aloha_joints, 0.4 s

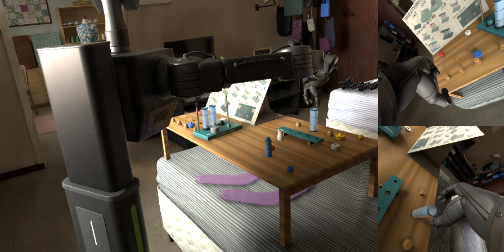R joints 91 50 -103 50 122 -49 -56, 665 -407 340, 11 -13 -99, 75 66 0, 47, tips 13 9 105, 20 69 105, 5 69 105, -9 34 55, -18 33 50. L joints 112 65 -123 108 76 -41 30, 541 276 351, 0 0 -100, -94 34 0, 24, tips 13 -14 90, 13 -64 91, 5 -37 62, -8 -34 56, -18 -33 50. Torso joints 676. Base. Camera -618 -662 698, 79 53 -31, 53 -84 -10
[1.947, 1.140, -2.139, 1.889, 1.332, -0.721, 0.525, 0.30, 0.013, -0.014, 0.090, 0.013, -0.064, 0.091, 0.005, -0.037, 0.062, -0.008, -0.034, 0.056, -0.018, -0.033, 0.050, 1.587, 0.873, -1.793, 0.877, 2.125, -0.856, -0.969, 0.59, 0.013, 0.009, 0.105, 0.020, 0.069, 0.105, 0.005, 0.069, 0.105, -0.009, 0.034, 0.055, -0.018, 0.033, 0.050, 0.676, 0.000, 0.000, 0.000]

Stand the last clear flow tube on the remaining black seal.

[1.947, 1.140, -2.139, 1.889, 1.332, -0.720, 0.525, 0.30, 0.013, -0.014, 0.091, 0.013, -0.064, 0.091, 0.005, -0.037, 0.062, -0.008, -0.034, 0.056, -0.018, -0.033, 0.050, 1.521, 0.863, -1.771, 0.856, 2.138, -0.817, -1.005, 0.58, 0.013, 0.009, 0.105, 0.020, 0.069, 0.105, 0.005, 0.069, 0.105, -0.009, 0.034, 0.055, -0.017, 0.033, 0.049, 0.676, 0.000, 0.000, 0.000]
